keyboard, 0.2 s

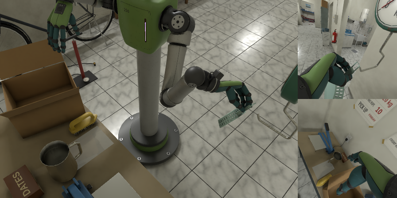R -299 541 776, 0 100 0, -31 0 -95, 96, tips 15 -12 123, 21 106 124, 4 106 125, -13 107 122, -28 104 102. L 352 685 571, 54 61 -58, -79 13 -60, 14, tips 14 -31 124, 21 -60 126, 5 -60 125, -13 -57 122, -27 -57 110. Camera 1081, 0 75 66, 100 0 0

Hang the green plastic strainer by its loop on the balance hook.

L> d7 f4 s12 i1 q5 j4 x13
